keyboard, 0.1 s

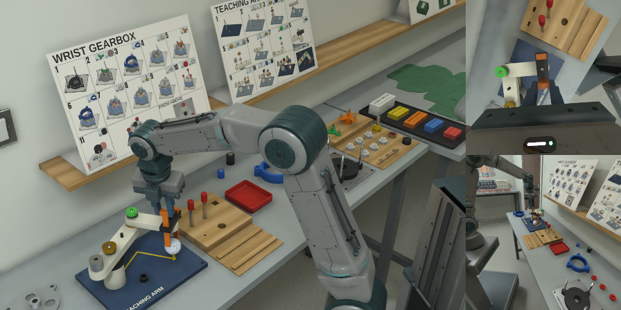R -166 788 994, 5 98 17, 97 -1 -26, 23. Base. Camera 989, 0 54 84, 100 0 0

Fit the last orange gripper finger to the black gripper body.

> f10 x23
